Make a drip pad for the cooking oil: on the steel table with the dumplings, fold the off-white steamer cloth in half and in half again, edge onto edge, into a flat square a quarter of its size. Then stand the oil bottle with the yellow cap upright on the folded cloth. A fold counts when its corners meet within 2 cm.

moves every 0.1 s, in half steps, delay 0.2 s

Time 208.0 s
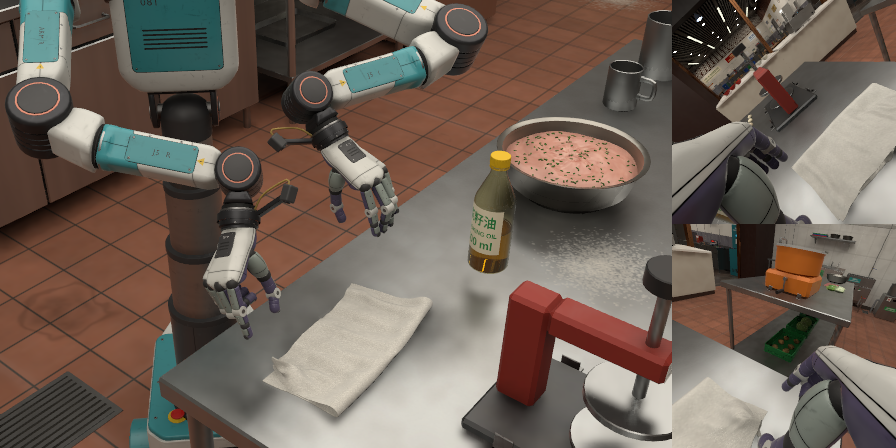C533 R475707500541587475449500414030t515514622i516580623m506536587r491531578l482532571e390650552 L513695549511599491427514566065t515492622i521412623m504412623r487412620l472411604e556643619

R487534503490502484500t500497500i500497500
R490530502492500485500t500502499i500490500m500499497r500499497l501500498
R490526502492500488500t500498500i499499500m500501500r500500499l501501500
R492518501495502491500t500503500m500501500
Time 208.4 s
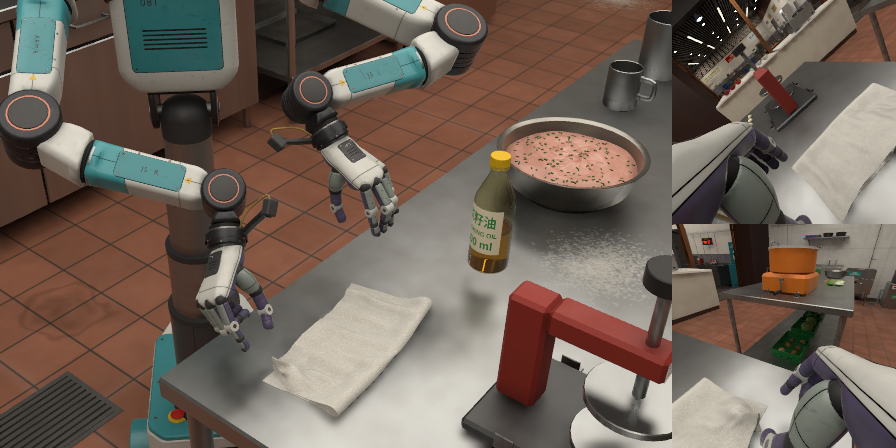C533 R472714500552579468448500415024t515516622i516575623m506536587r491531578l482532571e384656555 L513695549511599491427514566065t515492622i521412623m504412623r487412620l472411604e556643619

R496512502497502495500t500499500i500503500
R497504500497500497500t500503500i500502500
Rl500500501
hold
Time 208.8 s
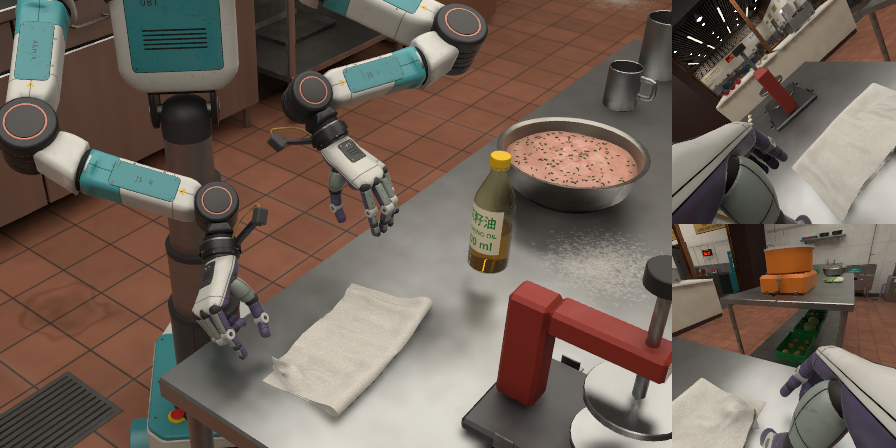C533 R471718500556575465447500415023t515518622i515574623m506537587r491531578l482532570e381660557 L513695549511599491427514566065t515492622i521412623m504412623r487412620l472411604e556643619

hold
R501502498
R505508497498500499500
R508516494497500497500
R509522492496500499500e514524517
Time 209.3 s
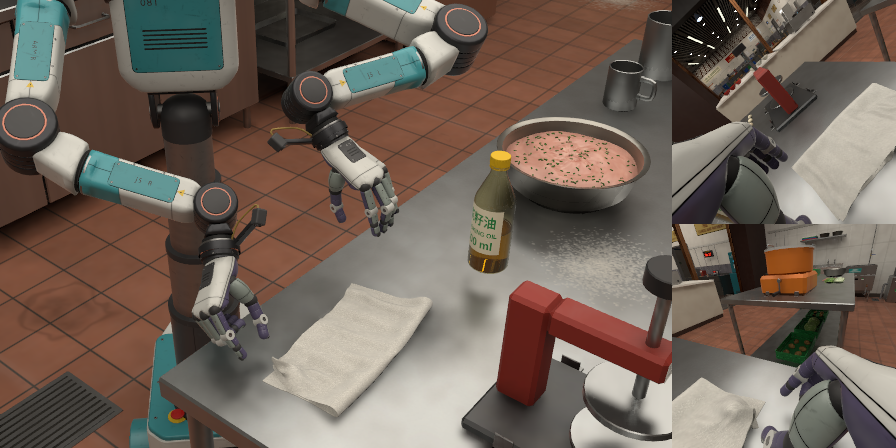C533 R471718500557575465447500415021t515520622i515574623m506537587r491531578l481532570e381661557 L513695549511599491427514566065t515492622i521412623m504412623r487412620l472411604e556643619

R511520491496500499500e516524518
R511518491497500497500
R512512489
R512506489498500499500
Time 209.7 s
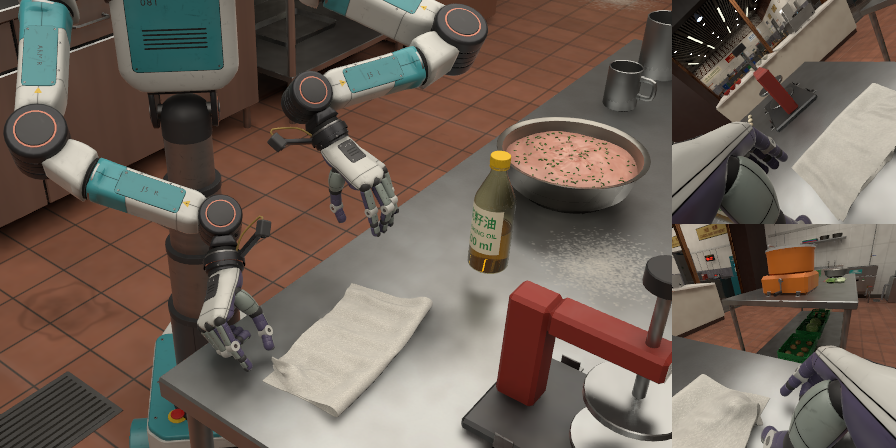C533 R473722498557573463447498415021t515520622i515574623m506537587r491531578l481532570e384665560 L513695549511599491427514566065t515492622i521412623m504412623r487412620l472411604e556643619

R509502489
R508500491
R506500492
R504498495
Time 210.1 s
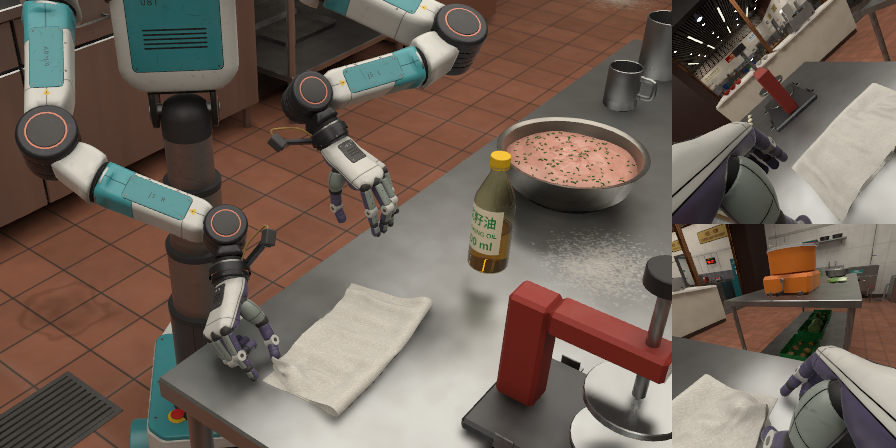C533 R476724496558572462447498415021t515520622i515574623m506537587r491531578l481532570e388666561 L513695549511599491427514566065t515492622i521412623m504412623r487412620l472411604e556643619

R501498498
hold
R500500500
hold
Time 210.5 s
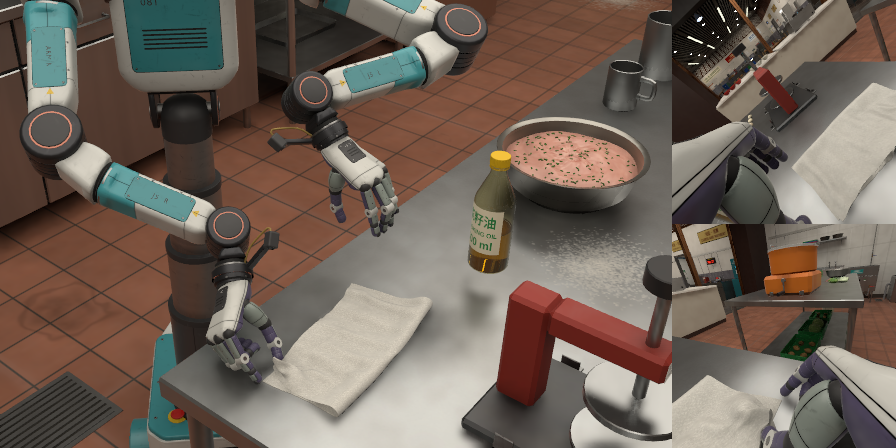C533 R477724494558572462447498415021t515520622i515574623m506537587r491531578l481532570e390665561 L513695549511599491427514566065t515492622i521412623m504412623r487412620l472411604e556643619

hold
R500498500
R498498496
R496498489
R496498486
R494500485
R492500485
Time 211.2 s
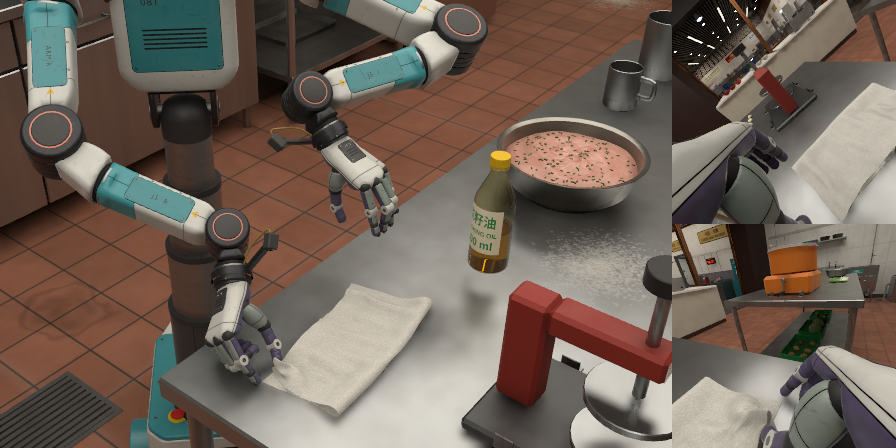C533 R476724493558572462447498415021t515520622i515574623m506537587r491531578l481532570e390665561 L513695549511599491427514566065t515492622i521412623m504412623r487412620l472411604e556643619

R492498485
R492498485
R492498485
R493498486
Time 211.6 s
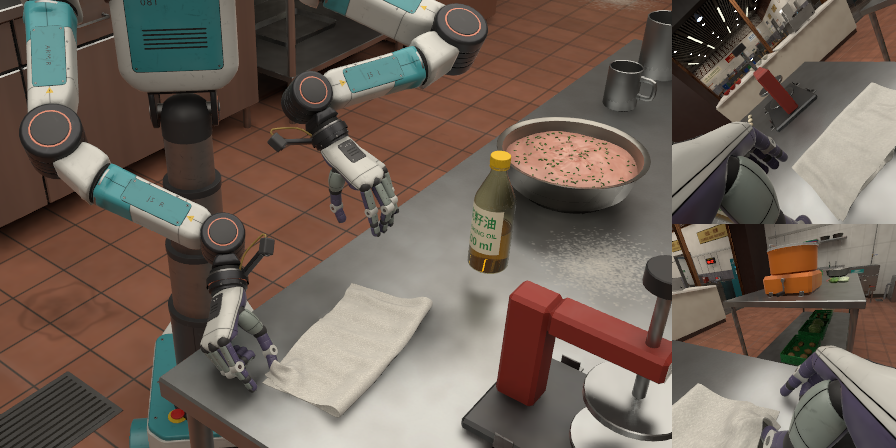C533 R475724490558572462447498415021t515520622i515574623m506537587r491531578l481532570e390665560 L513695549511599491427514566065t515492622i521412623m504412623r487412620l472411604e556643619

R495498491
R497500495e501492496
hold
R500498500
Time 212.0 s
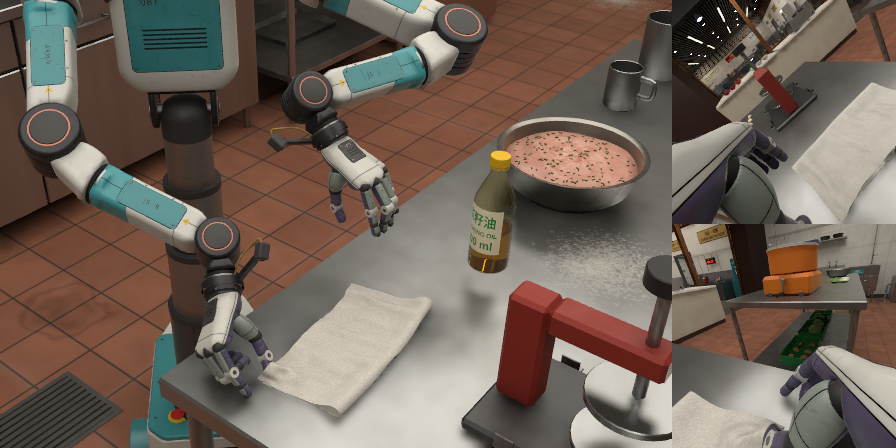C533 R474724487558572462447498415021t515520622i515574623m506537587r491531578l481532570e390664560 L513695549511599491427514566065t515492622i521412623m504412623r487412620l472411604e556643619

hold
hold
R496498502
R492498504
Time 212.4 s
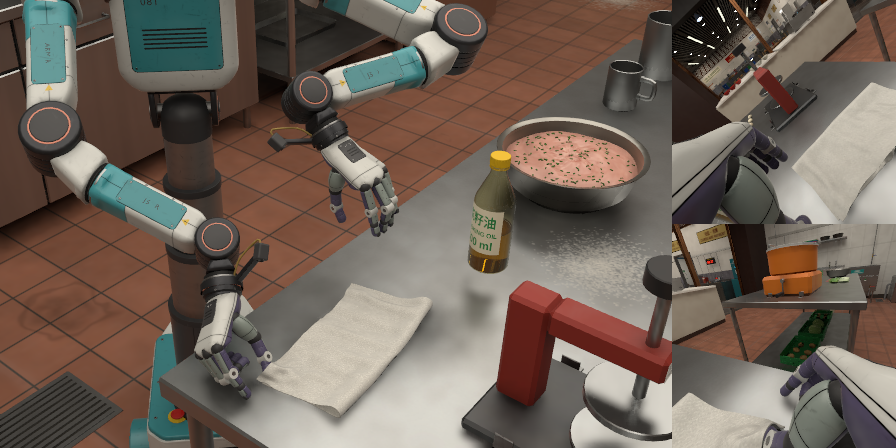C533 R473724486558572462447498415021t515520622i515574623m506537587r491531578l481532570e390663559 L513695549511599491427514566065t515492622i521412623m504412623r487412620l472411604e556643619

R488500505
R485500508
R484498510
R483494512
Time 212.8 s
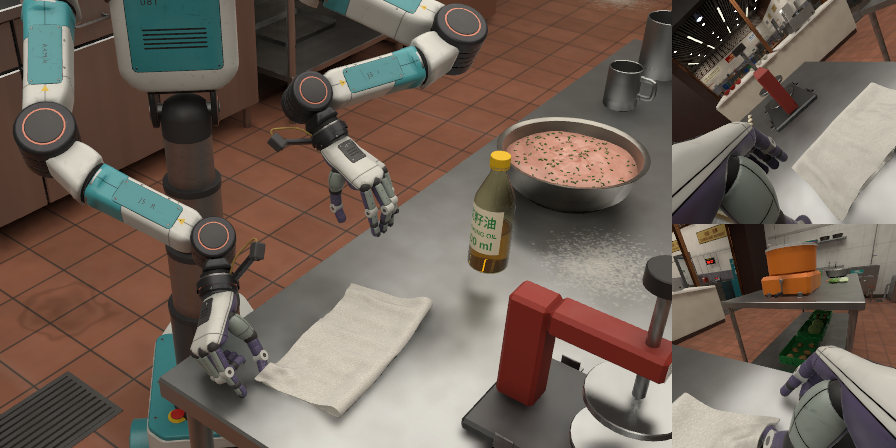C533 R471724487558572462447498415021t515520622i515574623m506537587r491531578l481532570e388663559 L513695549511599491427514566065t515492622i521412623m504412623r487412620l472411604e556643619

R484490513
R488484514
R493476515
R496472517
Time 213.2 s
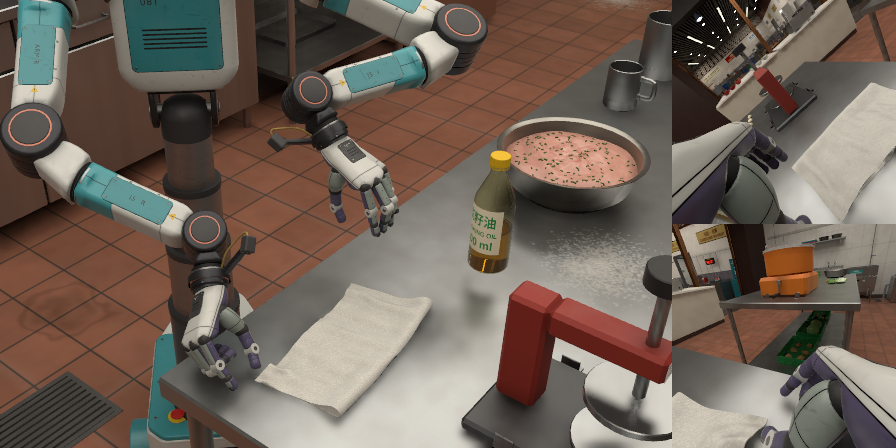C533 R468723490558572462447498415021t515520622i515574623m506537587r491531578l481532570e383664559 L513695549511599491427514566065t515492622i521412623m504412623r487412620l472411604e556643619

R497478513
R498486509e492492494
hold
hold
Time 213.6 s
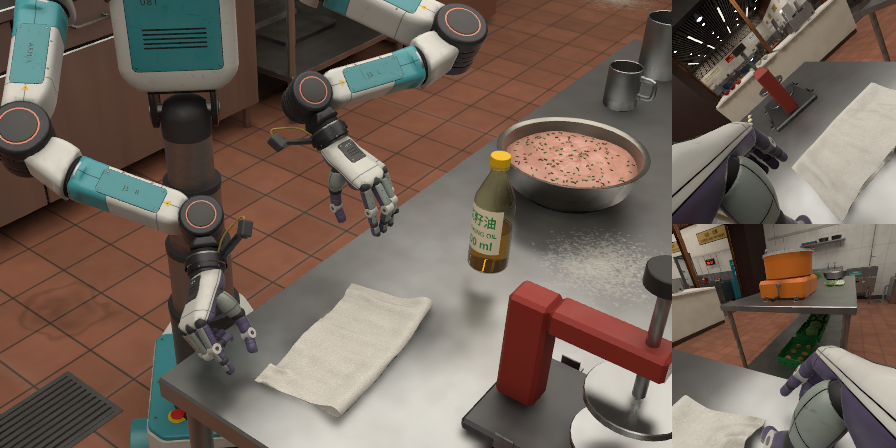C533 R467718493558572462447498415021t515520622i515574623m506537587r491531578l481532570e378663559 L513695549511599491427514566065t515492622i521412623m504412623r487412620l472411604e556643619

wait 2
Lt500502500i499498499m500504499r500501500
Lt500507501i498492499m500515497r500511500l501505501
Lt500513501i496487497m501535484r501536488l504527501
Lt500515500i495487497m502542474r503548472l507546487
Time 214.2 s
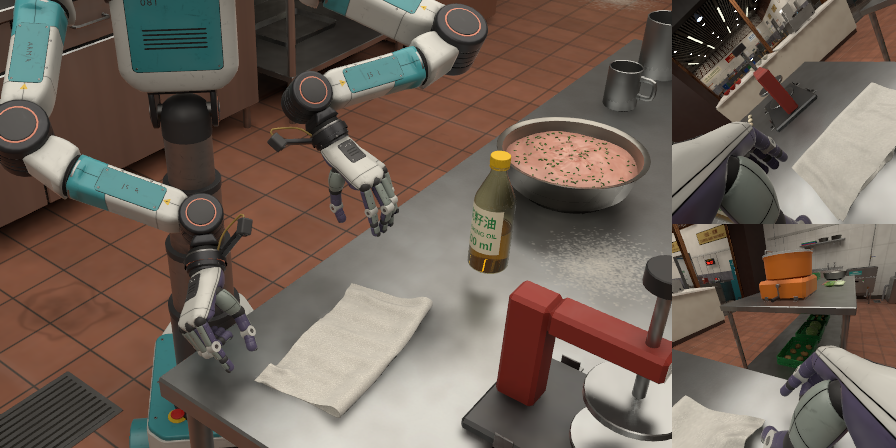C533 R467717493558572462447498415021t515520622i515574623m506537587r491531578l481532570e378662558 L513695549511599491427514566065t515493622i521412623m504413623r487412620l472411604e556643619

Lt500511499m501532474r504541465l508545472
Lr503521474l506529470
Lm501506492l503512479
Lm501504493l502504489
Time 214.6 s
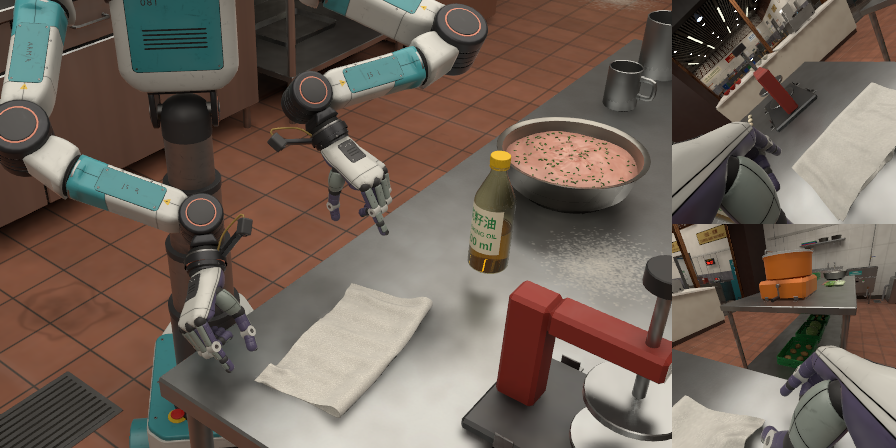C533 R467717493558572462447498415021t515520622i515574623m506537587r491531578l481532570e378662558 L513695549511599491427514566065t515508622i516398619m505456600r490460595l478456595e556643619

Rt500498500i500503500 L498498499t500498500i500501500m501503494r500502494l502501494
R503496505t500494500i500506500 L502500491499504502500t500494500i500505501
R508492509500500503500t500491500i500509500 L507502482500512503500t500491500i500508502
R516488518502500504500t500489500i500511500 L515504466502522507500t500490500i500508502
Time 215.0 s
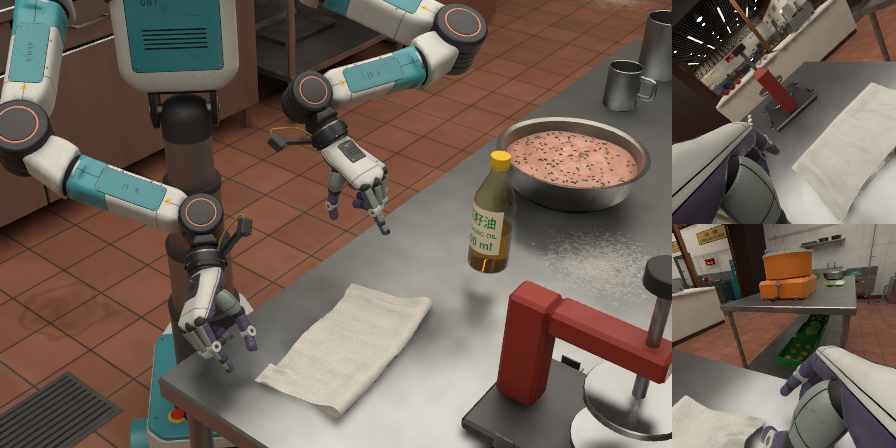C533 R467717493558572462447498415021t515520622i515575623m506537587r491531578l481532570e378662558 L513695549511599491427514566064t515509622i515397619m506463589r491467582l482468572e556643619

R522484526503500503500 L519506449502532510500t500489500
R527482533505498504500t500496500 L523508435502540510500t500495500i500503501
R530480538503498505500 L525508427504548511500t500496500i500504501
R532476540503500505500e525490495 L527508424503550513500t500497500i500504501
